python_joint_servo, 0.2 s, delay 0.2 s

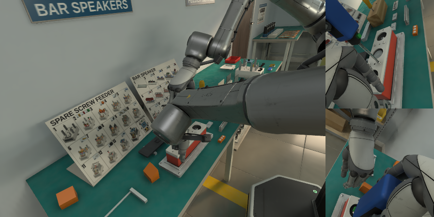R joints 132 12 -117 93 119 -12 30, 566 254 247, -2 2 -100, 44 90 1, 36, tips 14 24 134, 26 75 135, 7 77 135, -11 47 60. L joints 86 91 -101 115 129 -38 -54, 534 366 123, 0 0 -100, -33 95 -1, 7, tips 16 -34 135, 17 -67 135, 7 -47 80, -11 -43 71. Torso joints 647. Base. Camera 354 772 565, 44 -75 -49, -89 -45 -11
right.servo_j([2.307, 0.217, -2.051, 1.625, 2.078, -0.203, 0.517])
right.gripper.move(0.036)
right.move_thumb(0.014, 0.024, 0.134)
right.move_index(0.026, 0.075, 0.135)
right.move_middle(0.007, 0.077, 0.135)
right.move_ring(-0.011, 0.047, 0.060)
left.servo_j([1.495, 1.581, -1.763, 2.002, 2.248, -0.658, -0.951])
left.gripper.move(0.007)
left.move_thumb(0.016, -0.034, 0.135)
left.move_index(0.017, -0.067, 0.135)
left.move_middle(0.007, -0.047, 0.080)
left.move_ring(-0.011, -0.043, 0.071)
torso.move(0.647)
base.move(0.000, 0.000, 0.000)

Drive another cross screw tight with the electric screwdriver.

right.servo_j([2.300, 0.200, -2.069, 1.622, 2.073, -0.183, 0.525])
right.gripper.move(0.021)
right.move_thumb(0.020, 0.064, 0.119)
right.move_index(0.023, 0.056, 0.129)
right.move_middle(0.006, 0.057, 0.127)
left.servo_j([1.493, 1.578, -1.761, 1.995, 2.253, -0.661, -0.955])
left.move_index(0.017, -0.067, 0.136)
